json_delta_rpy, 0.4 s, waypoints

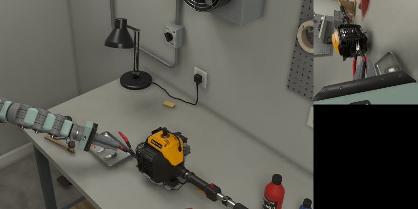R 525 411 93, 69 61 -38, -12 -41 -90, 9. Base. Camera 1712 -519 1379, -58 57 -58, 70 71 -1

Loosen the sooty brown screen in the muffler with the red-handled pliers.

{"arm": {"position": {"x": -5.5, "y": -2.5, "z": -1.4}, "rotation": {"roll": -0.7, "pitch": 0.2, "yaw": 0.3}, "grip": 0.00}, "base": {"forward": 0.0, "left": 0.5, "turn_left": 0.0}}
